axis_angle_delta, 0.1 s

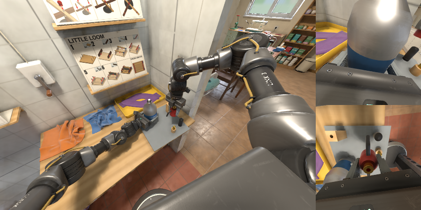R 509 -292 162, 0 0 -100, -92 -40 0, 46. L 616 -175 65, 46 -87 -17, -89 -46 0, 92. Base. Head -22 45. Camera 126 -30 666, 66 -26 -70, -37 -93 0

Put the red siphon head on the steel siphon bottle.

right position: 0.6 0.7 3.8; rotation: 0.01 -0.01 1.00 3.8; gripper: 3.6
left position: 0.0 0.0 -0.1; rotation: 0.74 0.63 0.24 0.2; gripper: 8.0
base: 0.0 0.0 0.0
head: -0.1 0.0
